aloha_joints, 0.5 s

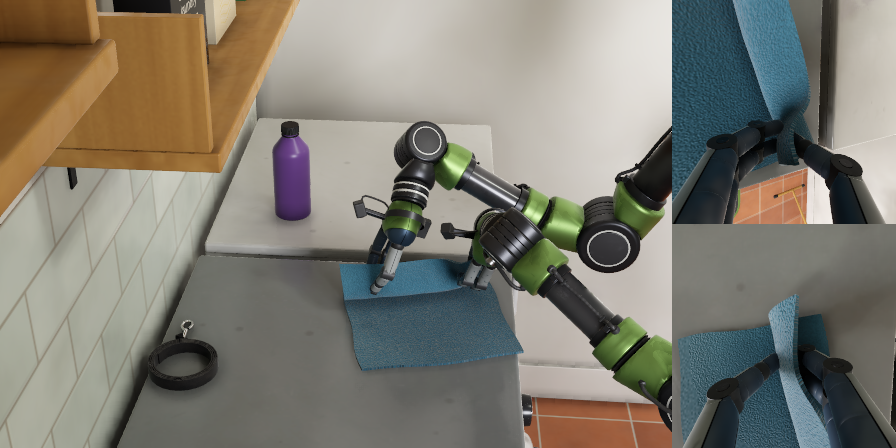R joints 5 23 97 50 -105 87, 642 -165 51, 35 14 -93, 19 -98 -8, 0, tips 0 -10 147, 12 7 148, -12 7 148. L joints -37 12 105 46 -64 120, 486 -206 52, 26 -45 -85, -8 -89 45, 0, tips 0 6 143, 12 -9 145, -12 -10 145. Torso joints 559. Camera 545 1277 970, 10 -87 -49, -99 -11 -1
[-0.643, 0.211, 1.825, 0.798, -1.119, 2.092, 0.00, 0.000, 0.006, 0.143, 0.012, -0.009, 0.145, -0.012, -0.010, 0.145, 0.088, 0.396, 1.685, 0.879, -1.826, 1.516, 0.00, 0.000, -0.010, 0.147, 0.012, 0.007, 0.148, -0.012, 0.007, 0.148, 0.559]

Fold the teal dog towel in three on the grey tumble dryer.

[-0.684, 0.296, 1.733, 0.785, -1.092, 2.134, 0.00, 0.000, -0.001, 0.140, 0.012, -0.003, 0.142, -0.012, -0.002, 0.142, 0.176, 0.448, 1.615, 0.956, -1.878, 1.467, 0.00, 0.000, 0.007, 0.139, 0.012, -0.006, 0.142, -0.012, -0.006, 0.142, 0.559]
